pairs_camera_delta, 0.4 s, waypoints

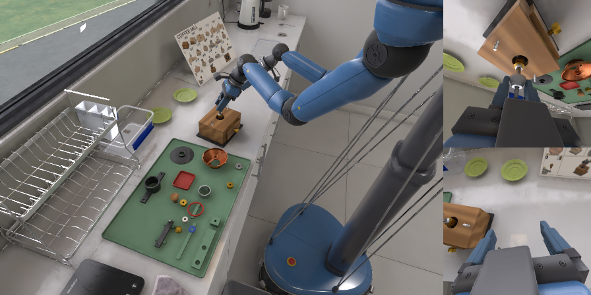R 114 -323 1345, -65 43 63, 20 -70 69, 94. L -10 -185 1211, -49 65 59, 12 71 -69, 33. Base. Camera 1737, 1 -70 -71

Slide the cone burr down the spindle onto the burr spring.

R: position x=+0 y=+0 z=+0 | L: position x=+0 y=+5 z=+4 grip=-33 | base forward=+0 left=+0 turn_left=+0.0
